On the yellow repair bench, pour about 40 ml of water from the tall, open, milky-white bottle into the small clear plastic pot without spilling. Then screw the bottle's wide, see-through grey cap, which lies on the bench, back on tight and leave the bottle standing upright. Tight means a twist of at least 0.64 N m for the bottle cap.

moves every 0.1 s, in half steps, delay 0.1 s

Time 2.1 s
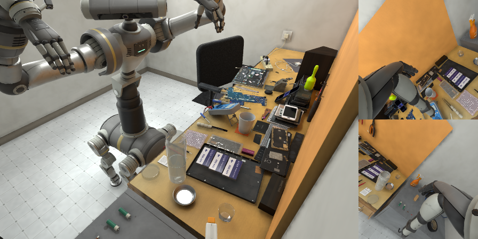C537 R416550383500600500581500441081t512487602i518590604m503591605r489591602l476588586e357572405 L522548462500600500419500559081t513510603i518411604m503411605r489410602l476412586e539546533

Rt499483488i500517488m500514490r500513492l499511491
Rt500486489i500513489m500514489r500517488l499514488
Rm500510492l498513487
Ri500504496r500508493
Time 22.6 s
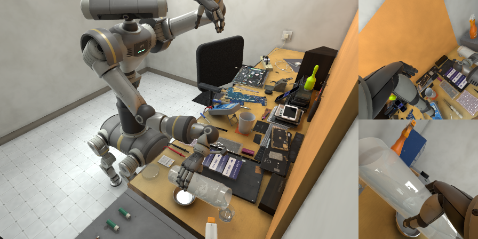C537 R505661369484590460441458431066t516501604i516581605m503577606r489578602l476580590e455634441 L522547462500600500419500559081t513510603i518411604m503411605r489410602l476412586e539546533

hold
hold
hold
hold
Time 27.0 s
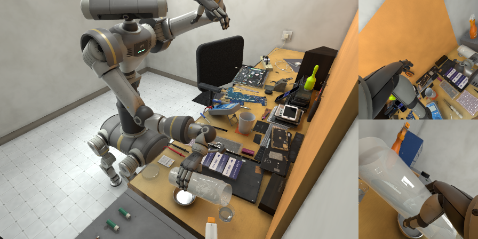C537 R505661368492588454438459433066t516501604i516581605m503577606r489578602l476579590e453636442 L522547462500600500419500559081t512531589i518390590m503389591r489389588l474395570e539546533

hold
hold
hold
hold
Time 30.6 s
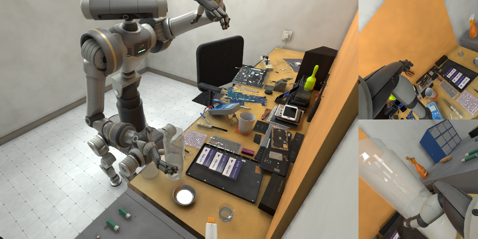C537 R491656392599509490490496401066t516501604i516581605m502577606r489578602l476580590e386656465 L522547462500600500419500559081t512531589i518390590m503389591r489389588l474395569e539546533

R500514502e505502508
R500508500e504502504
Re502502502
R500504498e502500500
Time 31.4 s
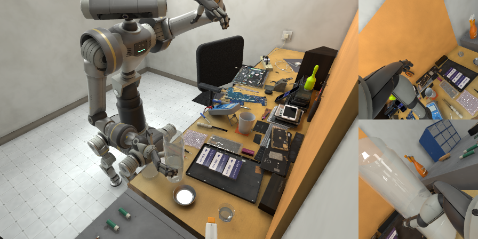C537 R491658392599509489490496401066t517501604i516581605m503577606r489578602l477580590e387656466 L522547462500600500419500559081t512531589i518390590m503389591r489389588l474395569e539546533

R500500500
hold
hold
hold
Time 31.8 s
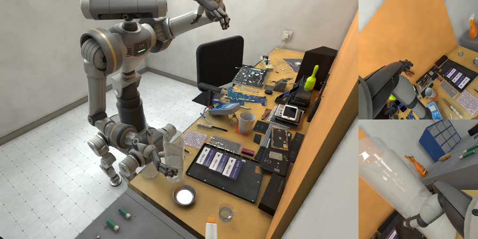C537 R491658392599509489490496401066t517501604i516581605m503577606r489578602l477580590e387656466 L522547462500600500419500559081t512531589i518390590m503389591r489389588l474395569e539546533

Rt499532496i500485502m501488499r500497500l500498501
Rt500505501i500497501m500498500r500499500l500499500
Rt500499500i500500501m500501500r500501500l500501500
Ri500500501
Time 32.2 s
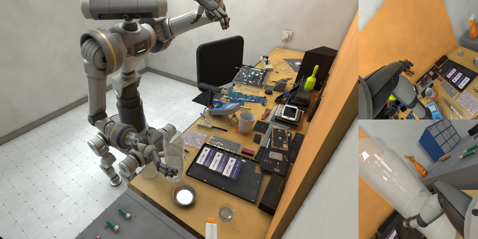C537 R491658392599509489490496401069t517499604i516583605m503578606r489579602l477580590e387656466 L522547462500600500419500559081t512531589i518390590m503389591r489389588l474395569e539546533

Rt500501500i500499500m500501500r500501500l500502499
Ri500498500m500501500r500502500
Rt500499500i500501500m500504500r500505500l500504498
Rt498493500i500506499m500507500r500507500l500506497
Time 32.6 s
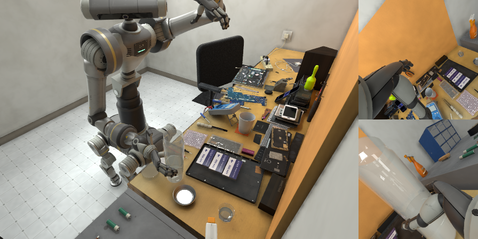C537 R491658392599509489490496401073t517497604i516585605m503579606r489581602l477580590e387656466 L522547462500600500419500559081t512531589i518390590m503389591r489389588l474395569e539546533

Rt497490498i501510496m500510500r500509499l499510494
Rt496488496i501512493m500511497r500511497l500509495
Rt497489495i502516490m500511496r500512495l499510493
Rt499491495i501515489m500511494r500512493l499511492
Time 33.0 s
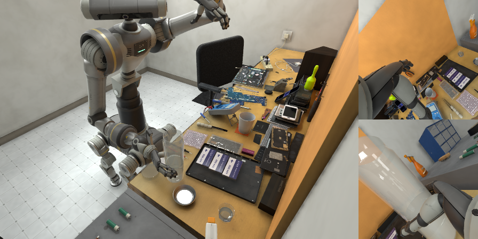C537 R491658392599509489490496401081t513485601i517595602m503591604r489592601l477588585e387656466 L522547462500600500419500559081t512531589i518390590m503389591r489389588l474395569e539546533

Rt500494496m500509495l500508494
Ri500504496m500506496l500504497
Ri500498501l500503498
Ri500496503
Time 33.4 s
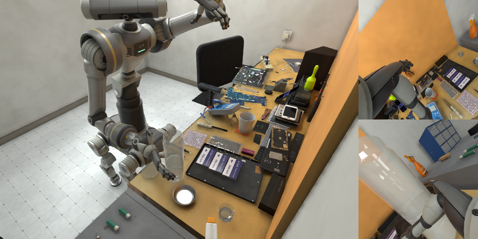C537 R491658392599509489490496401081t513478597i518608593m503601599r489602595l477597579e387656466 L522547462500600500419500559081t512531589i518390590m503389591r489389588l474395569e539546533

R496500500i500495503
R488500501498498500500
R474496502i500497502
R455490504496496502500
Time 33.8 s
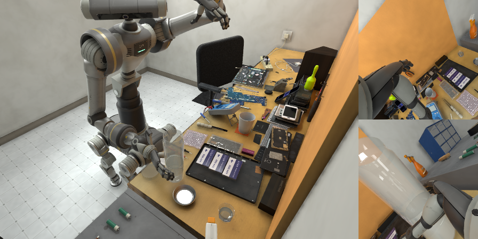C537 R489658392599509490490495401081t513477597i518602596m503602598r489602595l477597579e384655466 L522547462500600500419500559081t512531589i518390590m503389591r489389588l474395569e539546533

R441486505494494504500
R429482506492492503500
R427482508488486505500
R433484507481480507500
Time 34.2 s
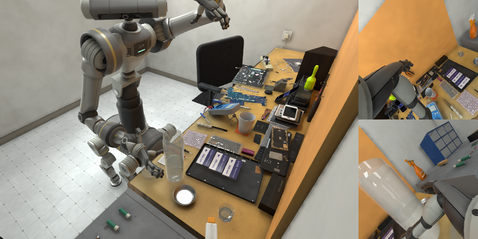C537 R475655393599511495496490401081t513477597i518601597m503602598r489602595l477597579e369650466 L522547462500600500419500559081t512531589i518390590m503389591r489389588l474395569e539546533

R443488505477472510500
R455492506471464514500
R463494505465460515500e461466461 L498504498498500500500t500499500r500501500
R469496506463458517500e471470460 L498514494496500504500i500501501m500501501r500501501l500500501e503504508
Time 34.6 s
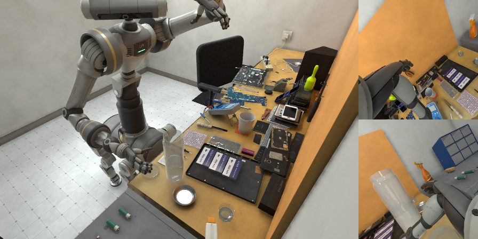C537 R464653396597521514520471406081t513477597i518601597m503602598r489602595l477597579e357642459 L522547462500600500419500559081t512531589i518390590m503389591r489389588l474395569e539546533

R471498508462456519500e474466452 L497528490489500507500i500500501m501500500r500501501l501501502e507508517
R471496508461456517500e476464448 L493546481481498512500t501495504i500503502m500502501r500501501e512516529
R473494508461456517500e480462444 L490566473475498516500t501498502i500502502m500502502r500502501l501501502e517530534
R479498506463456517500e489464441 L489582467470498520500t500496503i500504502m500502501e522556528
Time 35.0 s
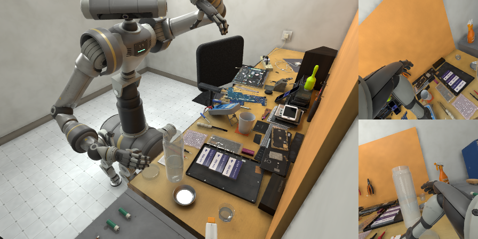C537 R457653398585540535552452430081t513477597i518601597m503602598r489602595l477597579e352634449 L520555458493599489419501558081t512529591i518392591m504391591r489390589l475396571e541550538

R488502503462456519500e497464436 L489590465466498523500t500502498i500501500m500500501r500500501
R496504502460456519500 L487592463464498523500t500500501i500501501m500501500r500501501
R500504500463456517500 L487592463464498523500t500494504i500504503m500503501r500502502l500500501
R502506500463456517500 L485592463466498523500t500500501i500500501m500502502
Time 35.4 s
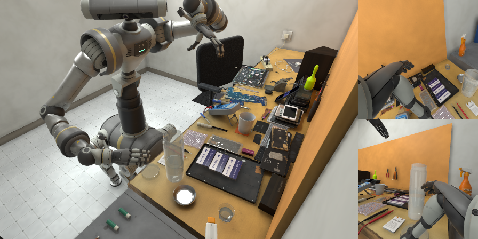C537 R454654399564563545577445467081t513477597i518601597m503602598r489602595l477597579e352626435 L517574450478591465418502557081t513528592i518394593m504392593r489392590l475397573e546568542

R504508500463456517500 L487594463466498523500t500499501i500501501m500500501r500502502l500501501
R506508500460456519500 L487594463464498523500t500493504i500504502m500502501e496600522
R506508500461456517500 L487596463464498523500t500501500i500501501m500502502r500502501l500501501
R508508501465454515500 L485594463464498521500t500499500i500502501m500501501
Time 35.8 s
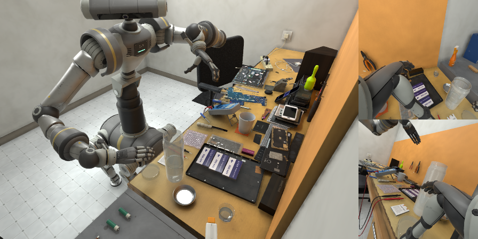C537 R454656399539582541588453510081t513477597i518601597m503602598r489602595l477597579e357618421 L513594441464574443417502555081t513523596i518397595m504394594r489394592l475398574e545590546

R508508501467452511500e542482453 L485596461464498521500t500494503i500505502m500503501r500502501l501501502
R510508499467450509500e547492460 L487596459464498523500t500501500i500500501m500502501r500501501
R514508501469448508500 L485596461464498523500t500497502i500502501r500502502l501502502
R514508501471448508500 L485594461464498523500t500506497i500497499m500498500r500499500
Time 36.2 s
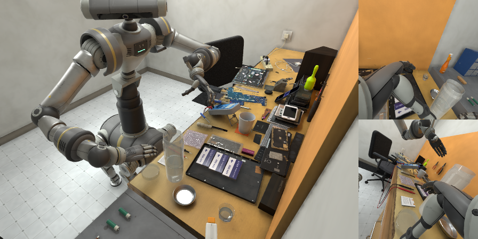C537 R456659399519594529580468552081t513477597i518601597m503602598r489602595l477597579e367615411 L510614432454549426416502554081t513522597i518399597m504397596r489396593l476400576e536615549

R514508499471446506500 L485594461464498523500t500501499i500501500m500502502r500502501
R514510501473446506500 L483596461464498523500t500497502i500503502m500501501e404612496
R514510501473450506500 L483594463466498521500t500501499i500500501m500501500r500501501
R512508501475454506500 L487582465470498520500t500499500i500499500m500501500r500500501
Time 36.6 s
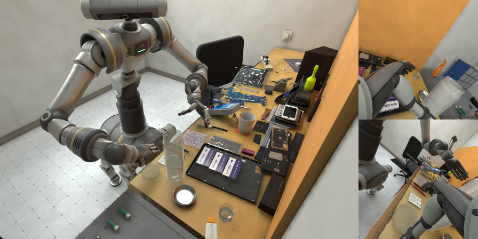C537 R458661399505599513553486584081t513477597i518601597m503602598r489602595l477597579e379616406 L506634423448520417415501553081t513522597i518400598m504398597r489398594l476402578e516639548

R508506501480462504500 L488566473477498516500t500501499m500501501
R506504500486474503500 L491546481483498511500r500501500
R504502500494486502500 L495528490490498505500
R502500500498494502500
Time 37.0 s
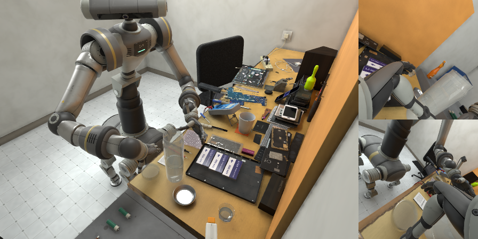C537 R460662398500600500531499595081t513477597i518601597m503602598r489602595l477597579e385617404 L504646417448501415415500552081t513522596i518399597m504398598r490398595l476402578e500649544

L500502498
hold
hold
R502508500
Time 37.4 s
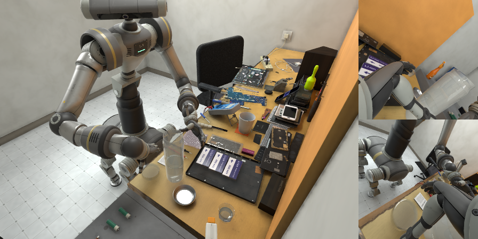C537 R460662398500600500529500596081t513477597i518601597m503602598r489602595l477597579e385617404 L504647417448500414414500552081t513522596i518399597m504398598r490398595l476402578e499649544

R504518498t500501500m500499500r501499501l500501500
R508530497t500501501m500499501
R510538495t500502501i500498501m500498501r500499501l500499501
R508540497t500503501m500499500r500497502
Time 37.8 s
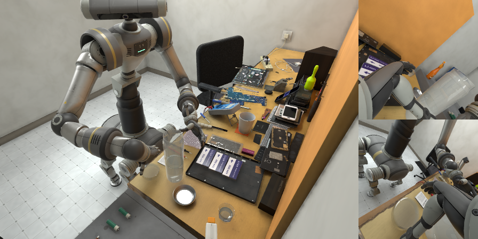C537 R461667397500600500530500596081t513478597i518601597m503601599r490602595l477597578e387619405 L504646417448500414414500552081t513522596i518399597m504398598r490398595l476402578e499649544

R506538496t500508503i500495502m500497500r500497502l500498502
R502536498t500502502i500498502m500497502
R502530500t500504502i500498501m500499501
R500522500t500511504i500494502m500497501
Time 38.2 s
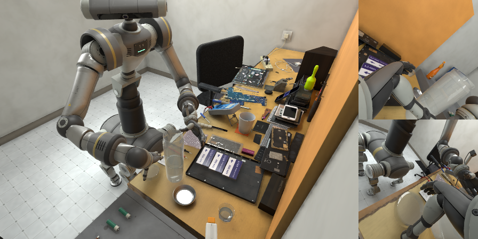C537 R462675397500600500530500596081t513483600i518597599m503598600r490599597l477596580e389622407 L504646417448500414414500552081t513522596i518399597m504398598r490398595l476402578e500649544

R500514500t500498499i500501500m500500501
Rt500502500i500498501m500499500
R500502500t500493497i500503499m500501500
Rt500497499i500499501m500499501r500498501l500499501
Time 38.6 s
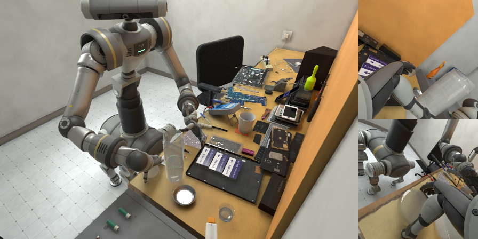C537 R462678397500600500529500596081t513486601i518595601m503597600r490599597l477595580e390623407 L504646417448500414414500552081t513522596i518399597m504398598r490398595l476402578e500649544

Rt500500501i500497502m500497503r500495503l500496503 L500500500500500502500
Rt500503503i500495503m500496503r500495503
Ri500494503m500495503r500495503l500495504
Rt500505502i500495502m500494502r500495502l500494504
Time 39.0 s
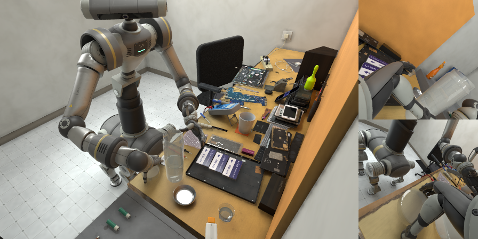C537 R462678397500600500529500596081t512485602i518592603m503594603r490594600l477592583e390623407 L504646417448500414414500552081t513522596i518399597m504398598r490398595l476402578e499649544

Rt500507502i500496502m500495502r500495502
Rt500506502i500497501m500495501r500495501l500496502
Rt500503501i500498501m500496501r500496500l500498501
Rt500499500i500502499m500495500r500495500
